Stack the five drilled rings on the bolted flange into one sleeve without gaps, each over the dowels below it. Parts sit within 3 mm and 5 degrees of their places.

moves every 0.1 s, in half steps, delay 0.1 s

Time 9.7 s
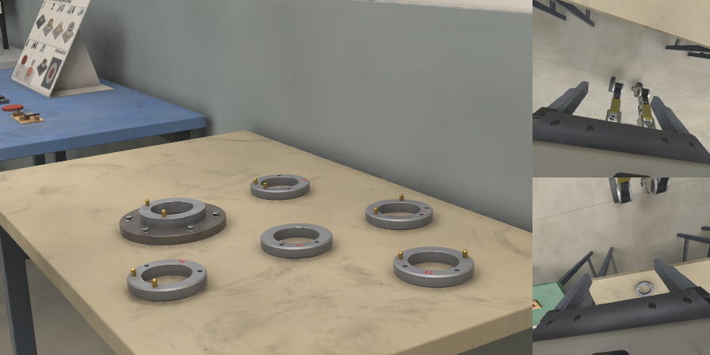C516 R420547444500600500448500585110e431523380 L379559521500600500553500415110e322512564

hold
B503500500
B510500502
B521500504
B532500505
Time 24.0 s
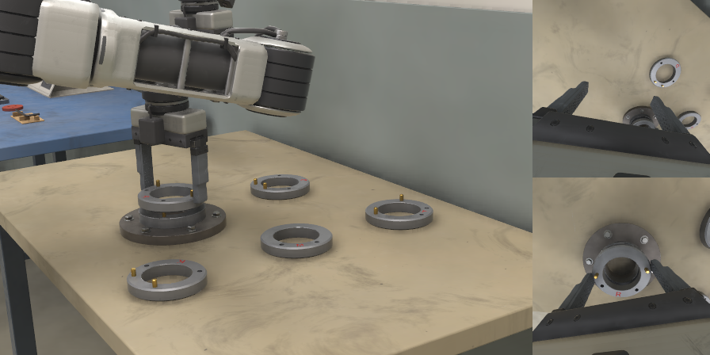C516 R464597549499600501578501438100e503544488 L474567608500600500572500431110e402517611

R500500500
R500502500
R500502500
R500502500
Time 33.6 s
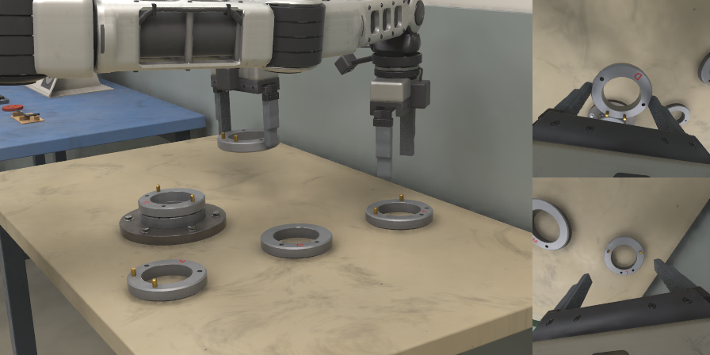C516 R547587545499600501540500591110e507530485 L490583574500600500570500428099e422525598

L434500435499472502500
L434500435499472502500
L440500437499474502500
L446500444500478500500
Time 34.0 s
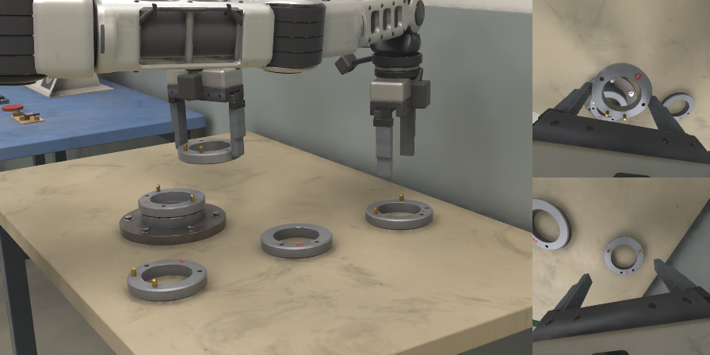C516 R547587545499600501540500591110e507530485 L474584559500600500585500447099e417525603

L456500455498482499500
L464502467497486501500
L475500478499490502500
L487498486500494500500
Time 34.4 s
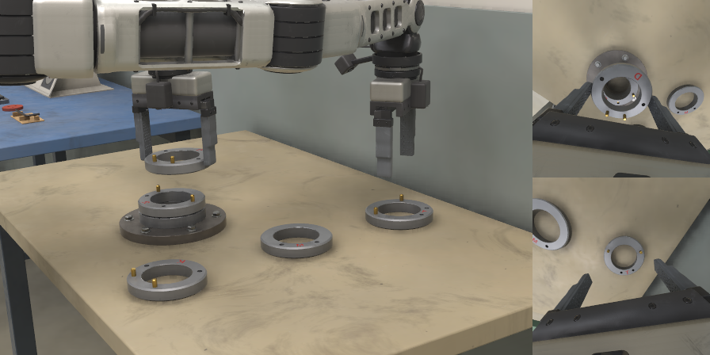C516 R547587545499600501540500591110e507530485 L465585550500600499591500458099e416525603

L494496493
Le502492501
L500498500
hold
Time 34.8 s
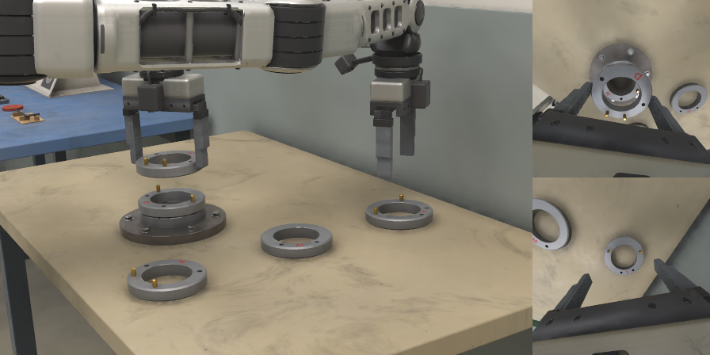C516 R547587545499600501540500591110e507530485 L464585549500600499592499460099e416525603

hold
hold
L498500499
L499506497
L499516497502498501500
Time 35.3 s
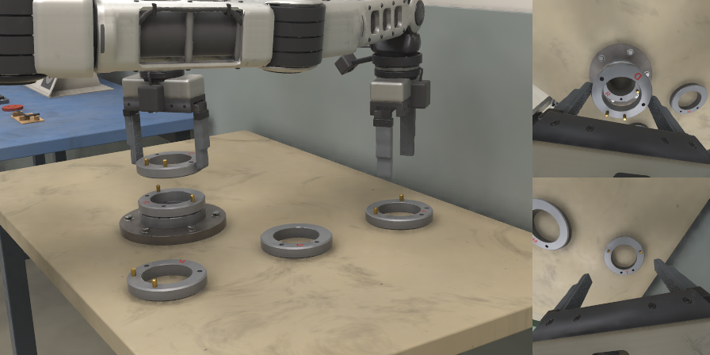C516 R547587545499600501540500591110e507530485 L464585549500600499591499460099e416525603

L499520497
L499520497
L499516497499500502500
L498510499
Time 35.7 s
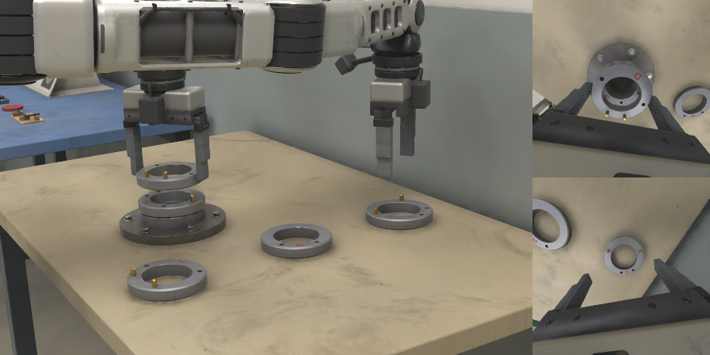C516 R547587545499600500540500591110e507530485 L464590548500600500592500460099e417528602

L500504500
L500500500
hold
hold
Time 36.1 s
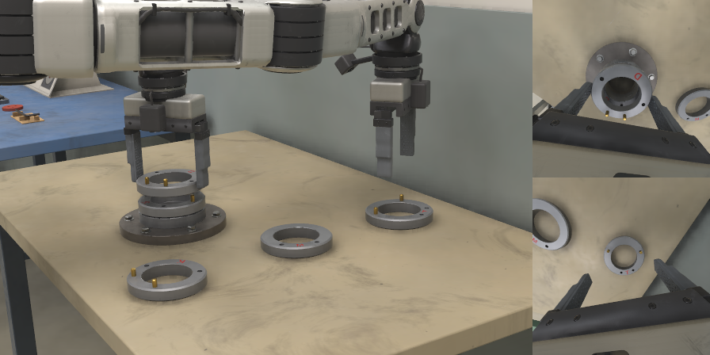C516 R547587545499600501540500591110e507530485 L464592548499600500592501460099e417528602

hold
L500498500
L500500500
hold
L500500500
L500500500
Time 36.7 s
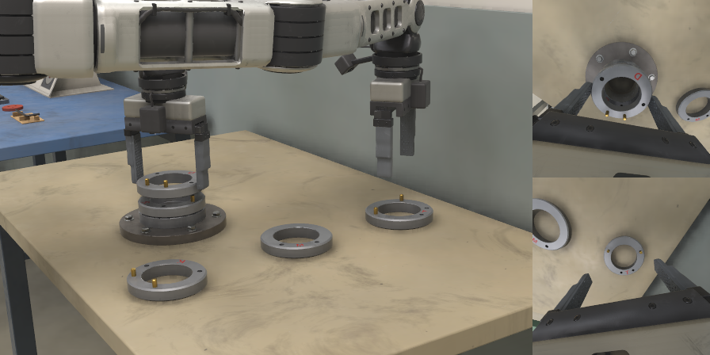C516 R547587545499600501540500591110e507530485 L464592548499600500592501460099e417529602

L500502500
L500502500
L500502500
L500502500
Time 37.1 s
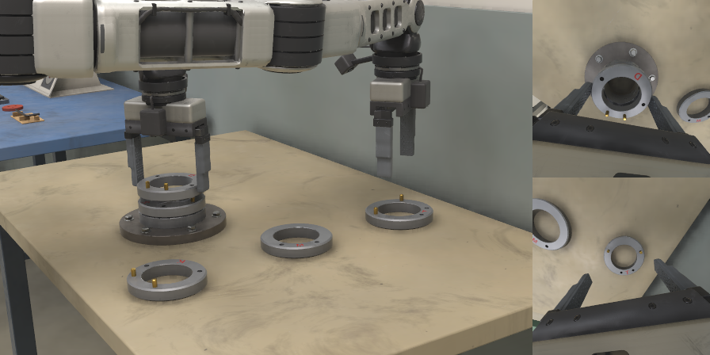C516 R547587545499600501540500591110e507530485 L464594548499600500592501460099e417529602

L500502500
L500502500
L500502500
L500502500
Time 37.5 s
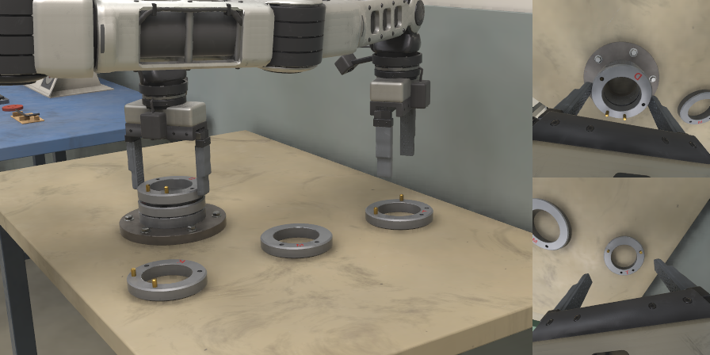C516 R547587545499600501540500591110e507530485 L464595548499600500592501460099e417530602

L500502500
L500502500
L500502500
hold
hold
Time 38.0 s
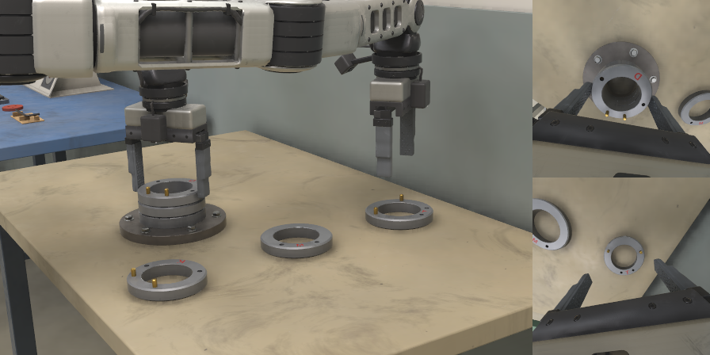C516 R547587545499600501540500591110e507530485 L464595548499600500592501460099e417530602

hold
L500496500
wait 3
L500500500500500500514
hold
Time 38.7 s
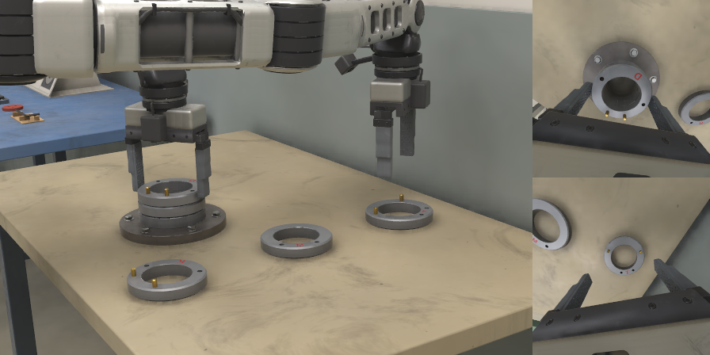C516 R547587545499600501540500591110e507530485 L464595548499600500592500460101e417530602

L500500500
hold
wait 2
L500492500
L500482500
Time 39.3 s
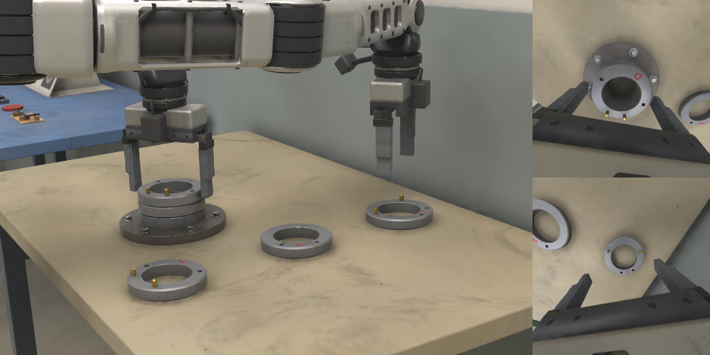C516 R547587545499600501540500591110e507530485 L464595548499600500592501460110e417530602

L500462500
L498446504501500498500
L495436522501502498500
L491436542500506500500
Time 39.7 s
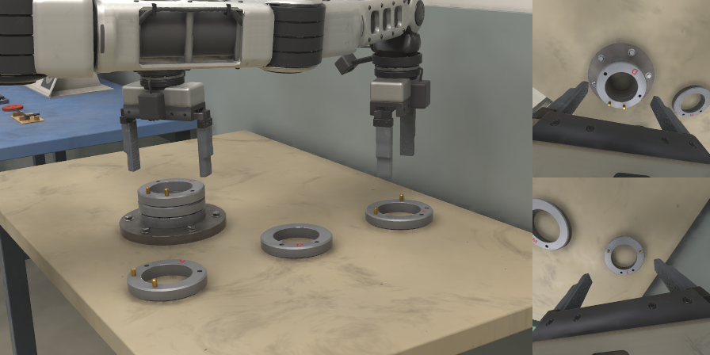C516 R547587545499600501540500591110e507530485 L463584550500600500592500460110e415524604

L489454563500508500500
L489474578500508500500
L487484586502510501500
L488486589502510501500
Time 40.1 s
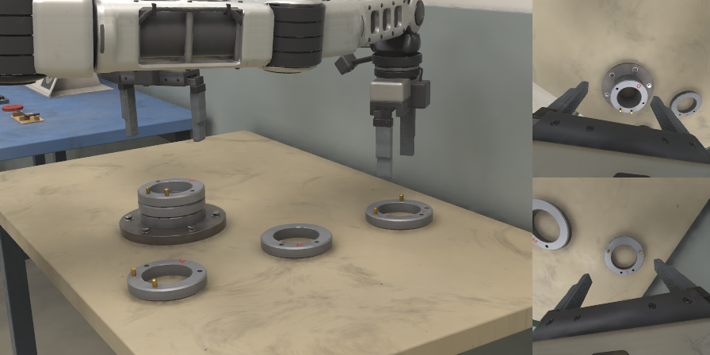C516 R547587545499600501540500591110e507530485 L461577564500600500589500455110e407521609

L489486591500510500500
L489486591500508500500
L487486590500508500500
L486486588500510500500
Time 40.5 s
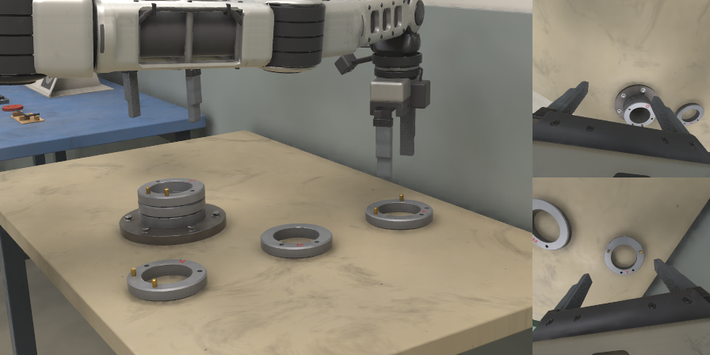C516 R547587545499600501540500591110e507530485 L459574584500600500586500448110e395521614

L487486581502510501500
L486486574502508501500
L489490561500506500500
L491492546500504500500
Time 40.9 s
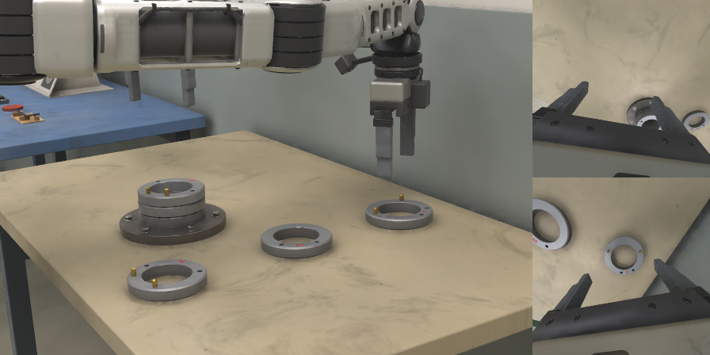C516 R547587545499600501540500591110e507530485 L456571602500600500582500442110e385520617

L493494532502504501500
L497496518
L499498508
L499500502500500500500
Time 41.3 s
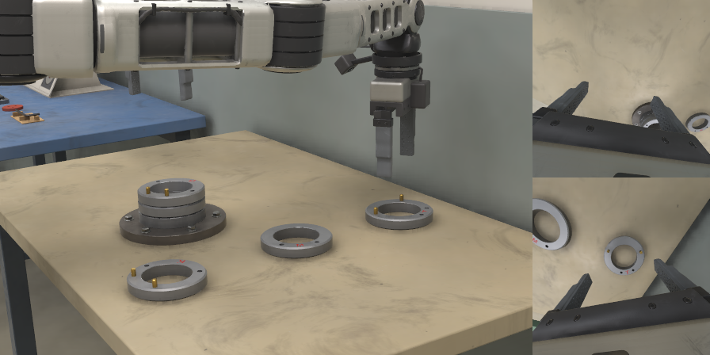C516 R547587545499600501540500591110e507530485 L455570607500600500581500441110e383520617

hold
hold
R500506500 L500500500
R500514500
R502524501498498499500
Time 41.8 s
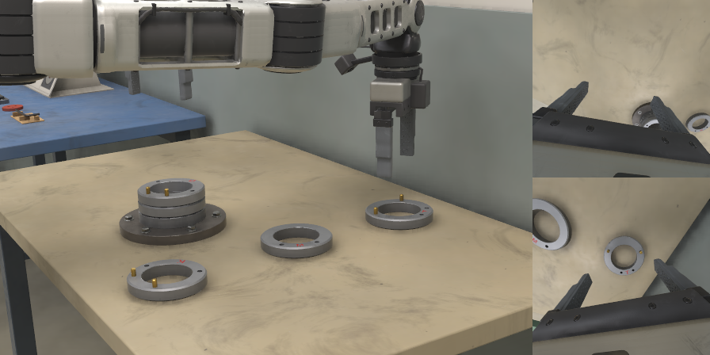C516 R547588545499600501540500591110e507531485 L454570607500600500580500441110e383520617

R503532503
R501540507
R501546507
R501546503
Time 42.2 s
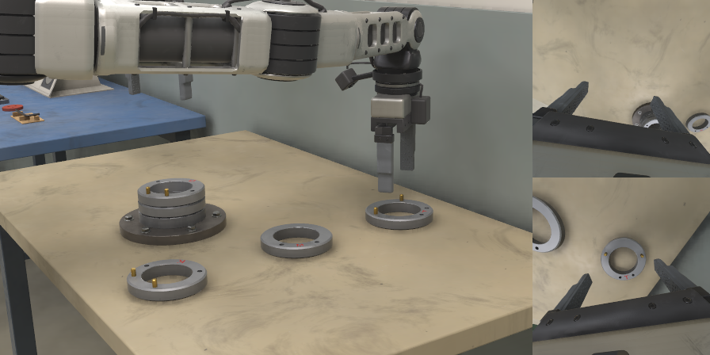C516 R547595546500600500540500592110e506534488 L454570607500600500581500441110e383520617

R502542501501500498500
R502534501
R501526503
R501518503
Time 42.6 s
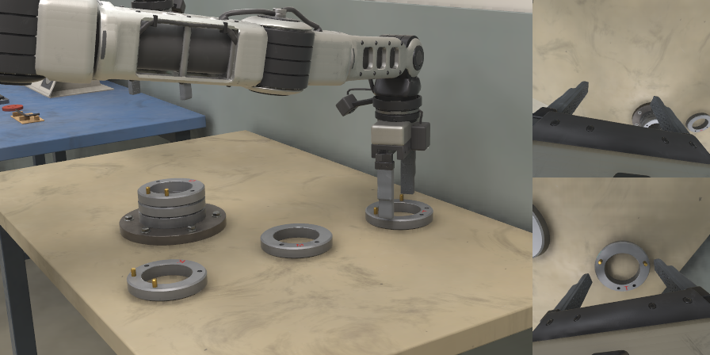C516 R548604546500600500540500592110e503538491 L455570607500600500581500441110e383520617

R500512500
R500506500
hold
hold
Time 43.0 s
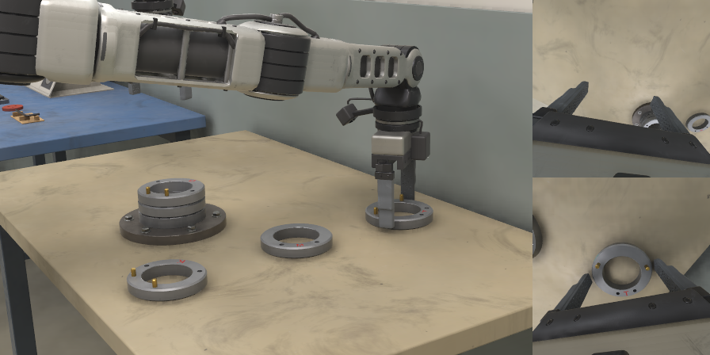C516 R548607546500600500540500592110e502539492 L455570607500600500581500441110e383520617

hold
R500500500500500500460
R500500500500500500460
R500500500500500500460
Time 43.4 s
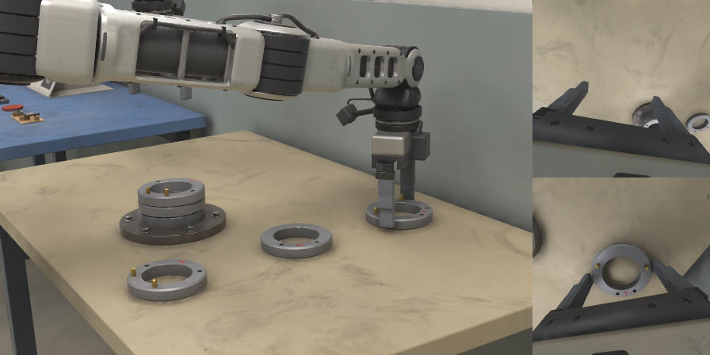C516 R548607547500600500540500592099e502539492 L454570607500600500581500441110e383520617

R500500500500500500490
R500500500500500500490
R500500500500500500490
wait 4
R500488500
R500474500500502500500
R500450500500504500500
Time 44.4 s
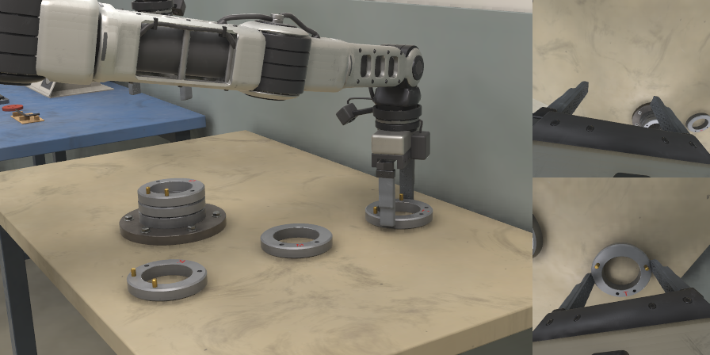C516 R548606546500600500540500592099e503539491 L455570607500600500581500441110e383520617

R496432500500504500500
R490414498500508500500
R481408498500514500500
R466424498500522500500
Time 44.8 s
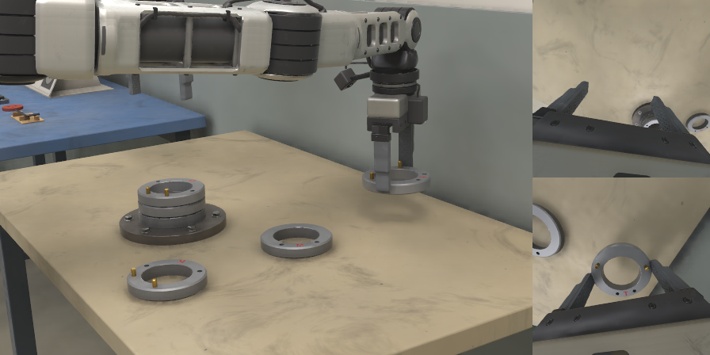C516 R546591546500600500545500589099e506533487 L455570607500600500581500441110e383520617

R448448500500530500500
R436470501500534500500
R433484504500534500500
R434494502499534502500
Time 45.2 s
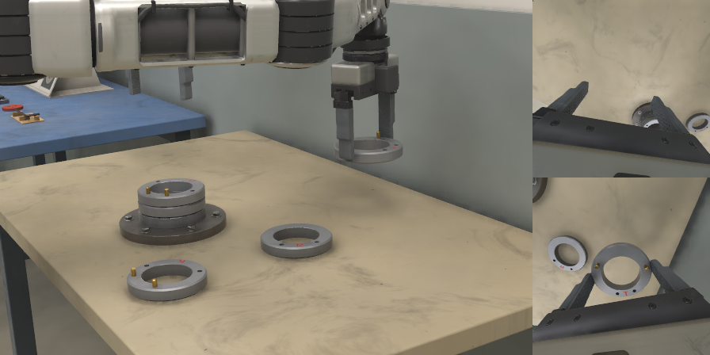C516 R535581546501600500564500577099e509528479 L455570607500600500581500441110e383520617

R434496502501534503500
R434496502502534501500
R434496502500534500500
R436496501500534500500
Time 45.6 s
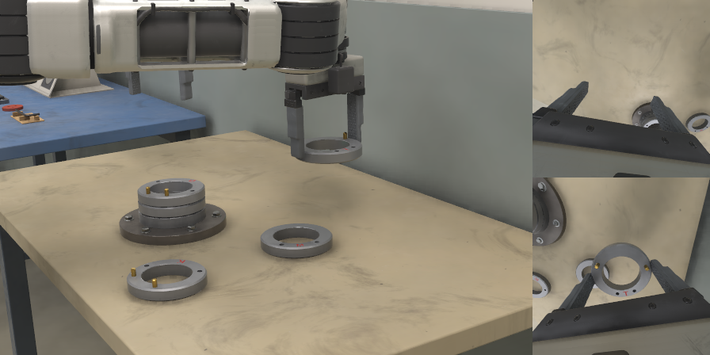C516 R520581547500600500581500558099e510529476 L455570607500600500581500441110e383520617

R436496501499534502500
R435496500499536502500
R434496502500534500500
R436496501500534500500
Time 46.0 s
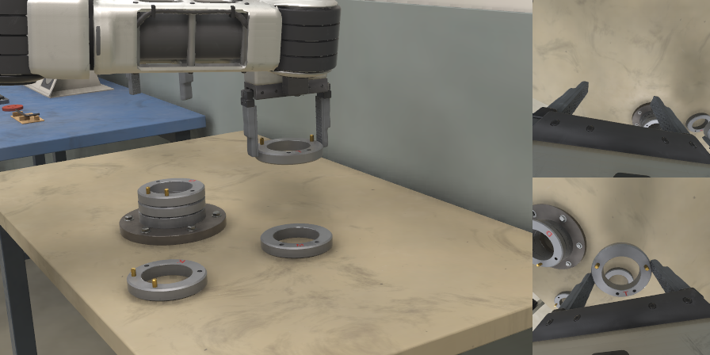C516 R504581547500600500595500532099e510530476 L455570607500600500581500441110e383520617

R436496501500534500500
R436496501500534500500
R435496500500534500500
R435496500499534502500
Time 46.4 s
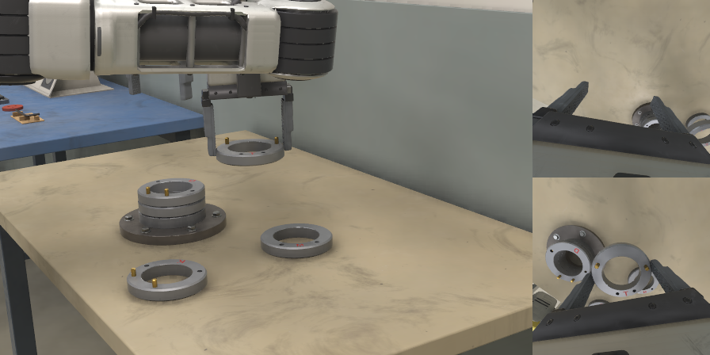C516 R490581548500600500600500506099e509531478 L455570607500600500581500441110e383520617

R435498500499534502500
R436498503500534500500
R436498503500534500500
R440496503500532500500
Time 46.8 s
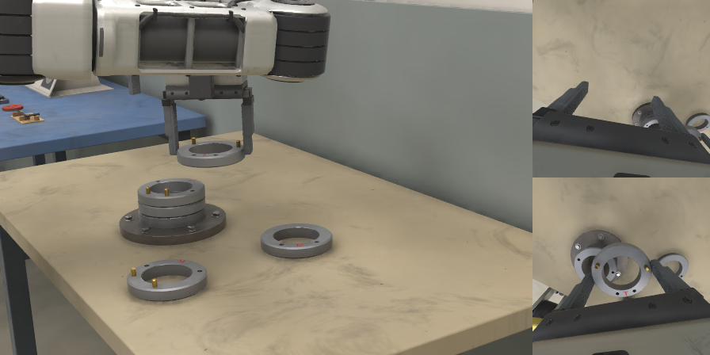C516 R476581548500600500598500480099e507533484 L455570607500600500581500441110e383520617

R445496502500528500500
R455496503500524500500
R464496502499518502500
R475494502499512502500
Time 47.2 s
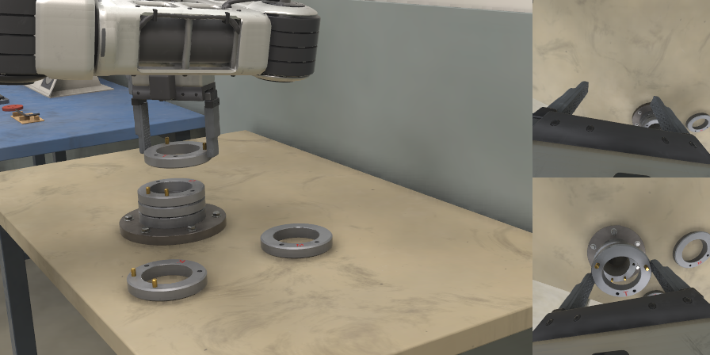C516 R466581549500600500593500462099e505533489 L455570607500600500581500441110e383520617

R485494500500508500500
hold
hold
hold
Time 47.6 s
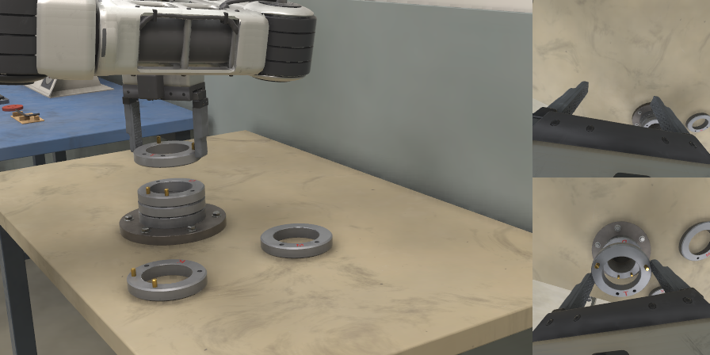C516 R464580549500600500591500459099e505533490 L455570607500600500581500441110e383520617

R500502500
R498508499
R498516499
R499522502
R499522502500502500500
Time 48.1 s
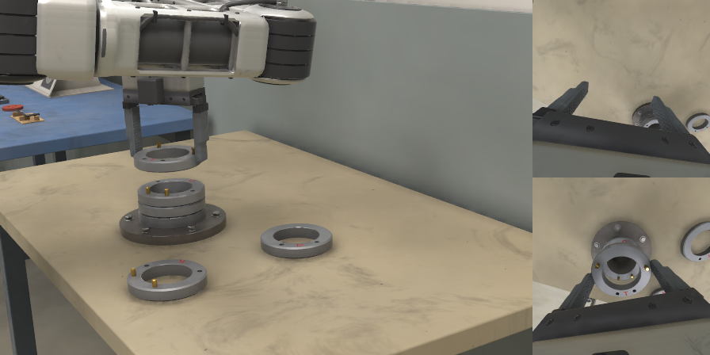C516 R464583549500600500591500459099e504535490 L455570607500600500581500441110e383520617

R497518501
R497510501
R499504502
R500500500
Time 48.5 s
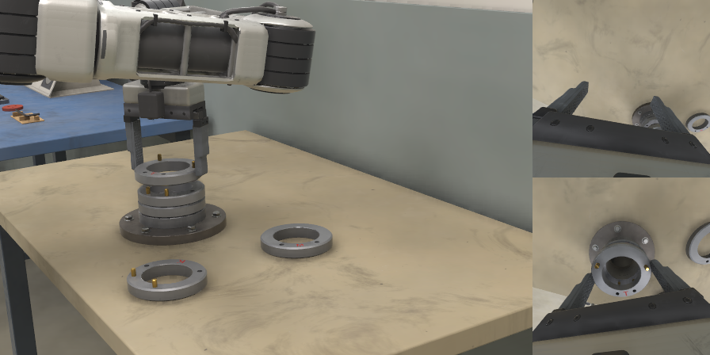C516 R463588549500600499591500458099e504537490 L455570607500600500581500441110e383520617

hold
hold
hold
R500498500
R501498498500498500500
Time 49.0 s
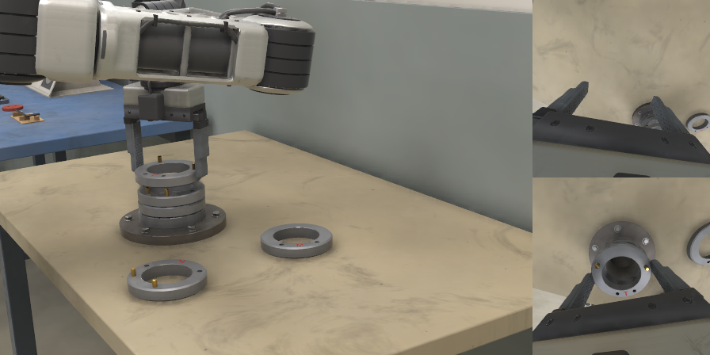C516 R464588549500600500591500458099e504537490 L455570607500600500581500441110e383520617

R501498498
R501498498
hold
hold
hold
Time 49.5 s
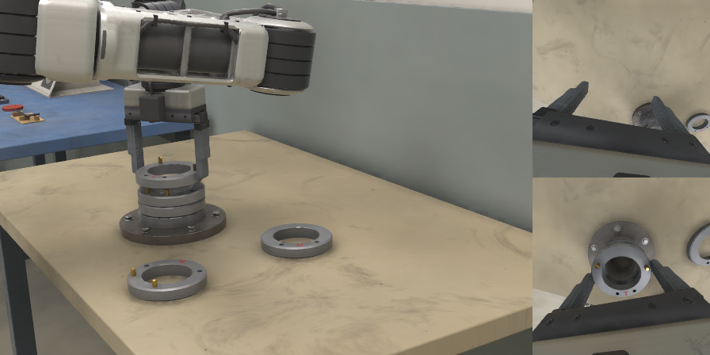C516 R464588549500600499591500459099e504537489 L455570607500600500581500441110e383520617

hold
R501496498
R503498499500498500500
hold
R500500500
R498502499
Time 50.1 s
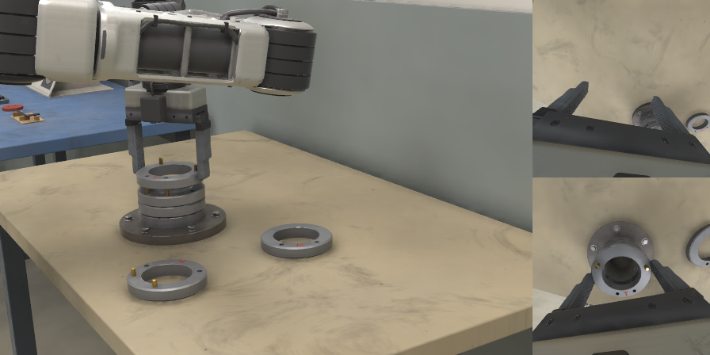C516 R464589549500600499592500460099e504538489 L455570607500600500581500441110e383520617

R498502499
R501504498
R501506498
R501506498
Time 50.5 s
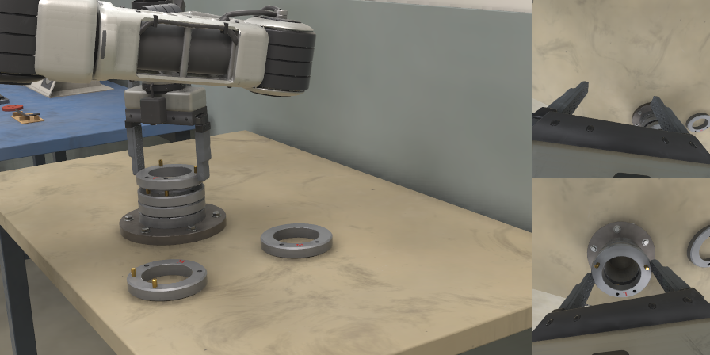C516 R464590549499600500591500460099e504538489 L454570607500600500581500441110e383520617

R501506498
R502506496
R500508496
R501496498
hold
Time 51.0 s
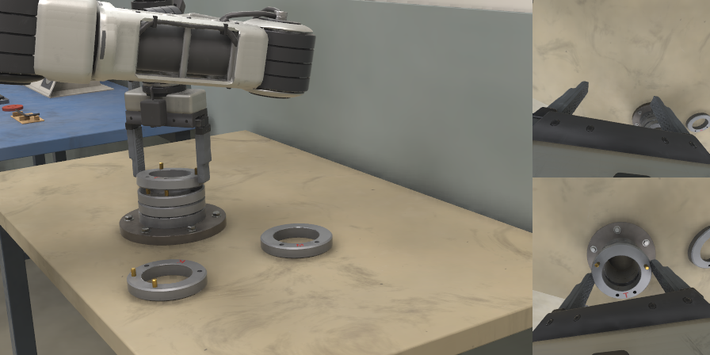C516 R464590549500600500592500460099e504538489 L454570607500600500581500441110e383520617

hold
hold
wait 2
R501498498 Le503492499
Le501478498
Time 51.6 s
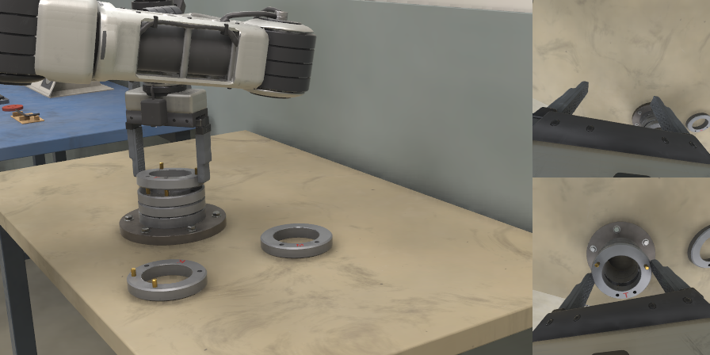C516 R464590549499600499591500460099e504538489 L455570607500600500581500441110e383520617

Le499468497
Le500462496
Le501460494
Le501464494
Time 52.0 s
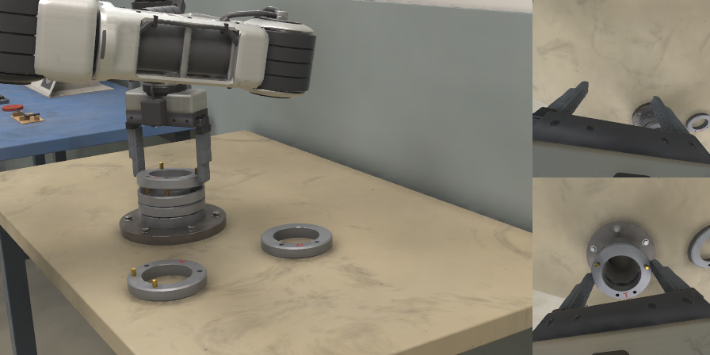C516 R464590549499600500591500460099e504538489 L455570607500600500581500441110e383514617

hold
hold
hold
hold
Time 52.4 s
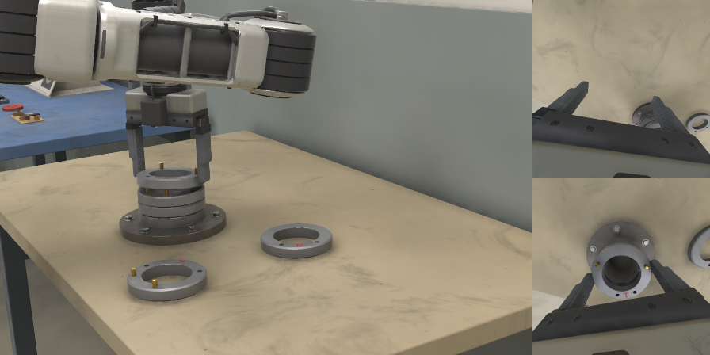C516 R464590549499600500591500459099e504538489 L455570607500600500581500441110e383509616

hold
R498496499
hold
R497496501
hold
R499498502
hold
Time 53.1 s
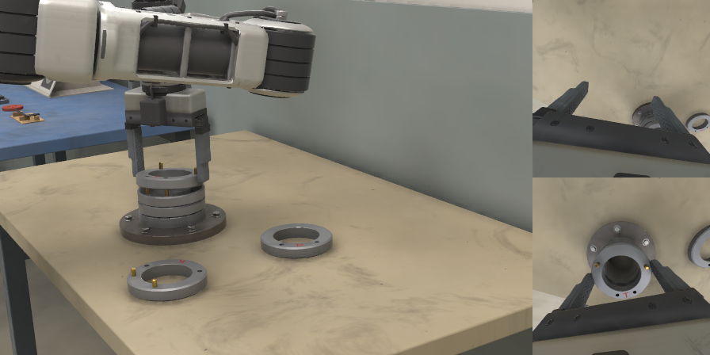C516 R464590549500600499591500460099e504538489 L455570607500600500581500441110e383509616

R500500500
R499502497
R499504497
R499506497
R499506497
hold
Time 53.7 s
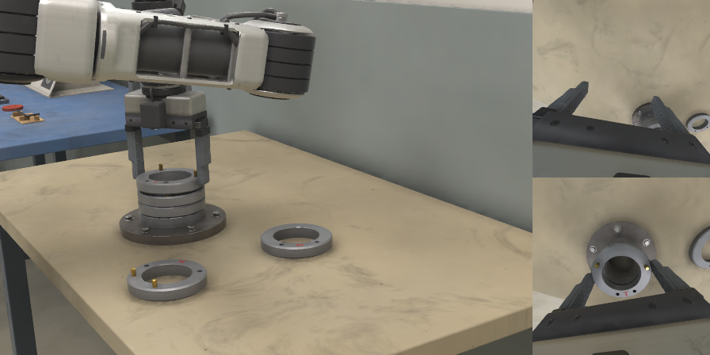C516 R464591549500600500592500460099e504539489 L455570607500600500581500441110e383509616

R498502499
R498504499
hold
hold
R500496500
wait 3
R500500500500500500514
hold
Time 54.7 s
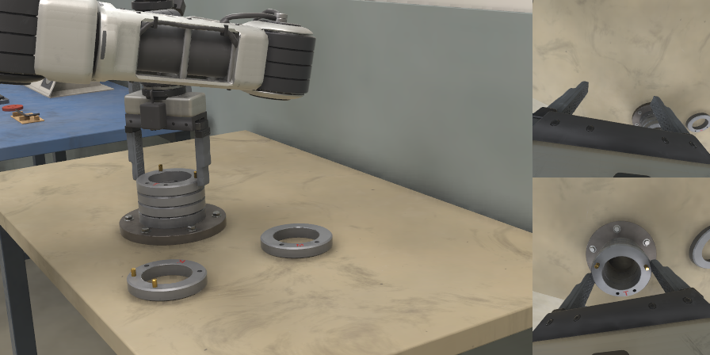C516 R464591549500600499592500460099e504539489 L455570607500600500581500441110e383509616

R500500500
hold
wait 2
R500492500
R498482499
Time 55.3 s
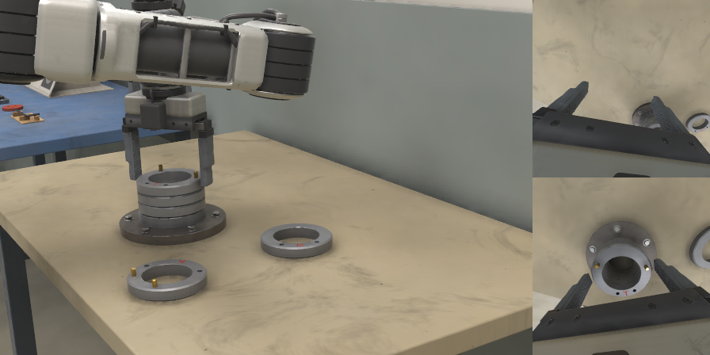C516 R464591549500600499591500460110e504539489 L454570607500600500581500441110e383509616

R498464499501498498500
R503446499501494498500
R520436493500488500500
R539440484500484500500
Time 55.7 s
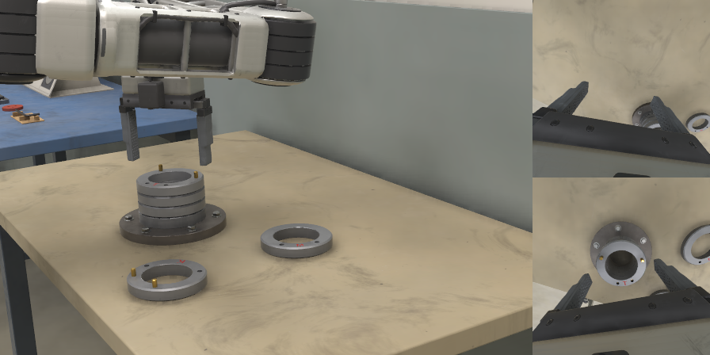C516 R465580548500600500593500464110e505533489 L454570607500600500581500441110e383509616

R561464474500478500500
R576492465500472500500
R585506458500472500500
R588510457500472500500 L501500498
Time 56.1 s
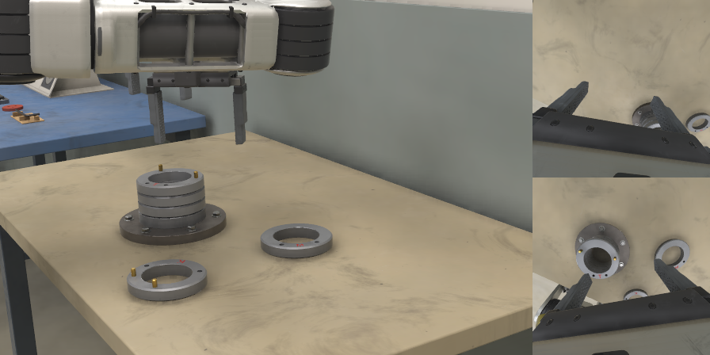C516 R481576541500600500598500483110e510530475 L455570607500600500581500441110e383509616

R585508460500470500500 L501500487
R582506461498470499500 L502502475
R584504462498472499500 L505502457500498500500
R584506462500472500500 L506502440
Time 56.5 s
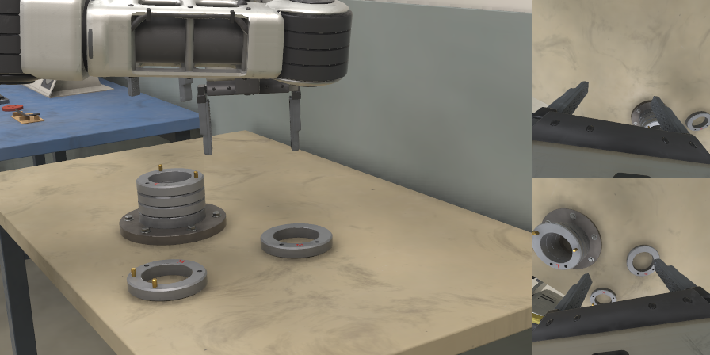C516 R497577533500600500600500502110e512531465 L455570603500600500581500441110e384509616

R578506464500474500500 L509502423500498500500
R571504467500476500500 L510502411500498500500
R559502473501480498500 L510502404
R548502479501484498500 L510502404498498499500e550484480
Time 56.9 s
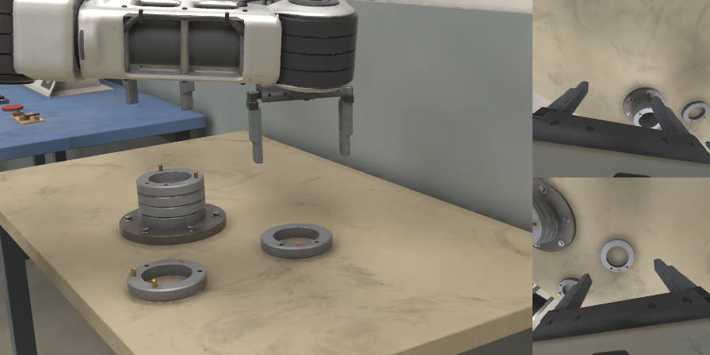C516 R514578525500600500598500521110e513530454 L457570586500600501582500442110e390508614

R531502487498490499500 L511502403498496499500
R518502493498494499500 L509502402
L509502402499498502500
R503500499 L511502403499498502500
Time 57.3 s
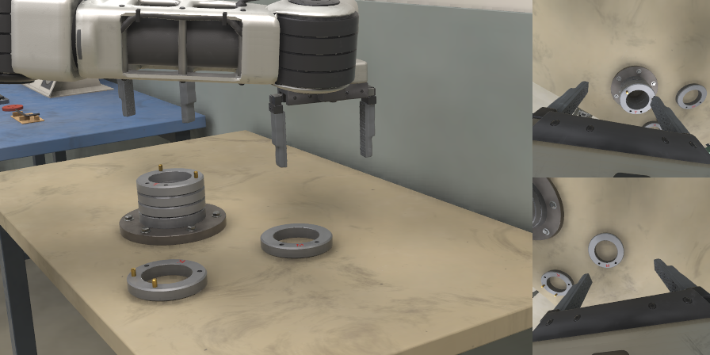C516 R520579523500600500596500528110e513530451 L459571561500600501583500444110e405505607

L513502403500498500500
L510502404498496499500e562488451
L511502403
L514502402
